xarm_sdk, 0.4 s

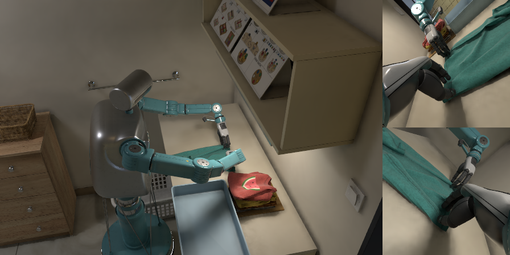R 588 -44 21, 2 14 -99, 14 98 14, 22, tips 15 28 124, 21 65 125, 4 66 125. L 606 131 28, 3 -14 -99, -18 97 -14, 27, tips 15 -26 124, 21 -67 125, 4 -68 125. Base. Camera 116 -1426 1378, 15 79 -60, 98 -21 -3
right.set_servo_cartesian([588.2, -43.8, 21.0, 171.9, -0.1, 172.0])
right.set_gripper_position(199)
right.move_thumb(15.0, 28.0, 124.1)
right.move_index(21.3, 65.3, 125.0)
right.move_middle(3.9, 65.7, 125.4)
left.set_servo_cartesian([605.9, 130.6, 28.0, -172.0, 0.1, -169.5])
left.set_gripper_position(235)
left.move_thumb(15.2, -26.0, 124.3)
left.move_index(20.9, -67.3, 125.3)
left.move_middle(3.7, -67.8, 125.5)
base.move(0.0, 0.0, 0.0)

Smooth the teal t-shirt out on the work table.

right.set_servo_cartesian([588.3, -43.8, 21.0, 172.0, 0.0, 172.0])
right.set_gripper_position(209)
right.move_thumb(14.9, 27.6, 124.3)
right.move_index(21.3, 65.4, 125.0)
right.move_middle(4.0, 65.0, 125.1)
left.set_servo_cartesian([605.9, 130.6, 22.5, -172.0, 0.1, -170.0])
left.move_thumb(15.4, -25.9, 124.1)
left.move_index(20.9, -67.2, 125.4)
left.move_middle(3.6, -67.9, 125.4)
